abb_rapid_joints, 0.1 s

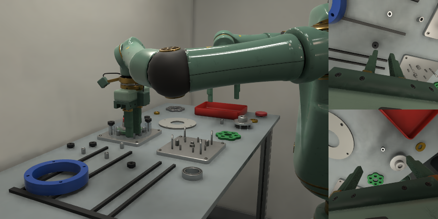R joints 95 58 -85 112 -126 111 -124, 456 -270 931, -5 3 -100, -62 -79 1, 110. L joints 91 40 -81 88 120 -114 86, 555 225 917, 0 0 -100, 0 -100 0, 28. Torso joints 273. Base. Camera 64 981 1195, 45 -86 -24, -89 -46 0
T_ROB_R: MoveAbsJ [94.6,58.1,-85.4,112.1,-125.7,111.3,-124.2], vmax, fine, tool0;
T_ROB_R: g_MoveTo 110.0;
T_ROB_L: MoveAbsJ [90.7,39.6,-80.6,88.3,120.0,-113.9,85.7], vmax, fine, tool0;
T_ROB_L: g_MoveTo 27.9;
Set_torso [273.1];
Set_base [0.0,0.0,0.0];

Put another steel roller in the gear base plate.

T_ROB_R: MoveAbsJ [95.9,59.0,-86.9,113.2,-127.4,110.1,-125.9], vmax, fine, tool0;
Set_base [0.1,-0.1,0.0];
